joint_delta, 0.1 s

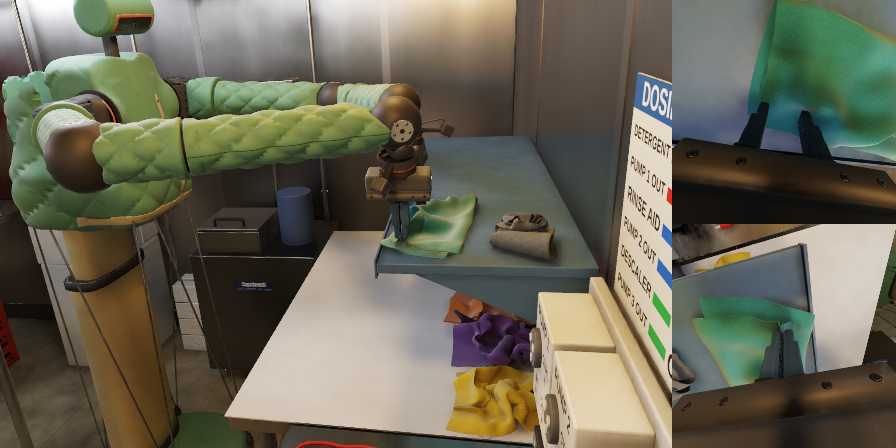R joints 94 49 -93 76 -78 87 -67, 927 -405 1279, -1 18 -98, -100 -7 0, 2. L joints 87 4 -82 67 73 -90 62, 935 -190 1273, 21 0 -98, 0 -100 0, 38. Torso joints 909. Base. Camera 1104 -1336 1646, -29 89 -34, 96 28 -8

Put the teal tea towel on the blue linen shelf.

R500500500500500500500498 L499500499499500500499492 B500500500
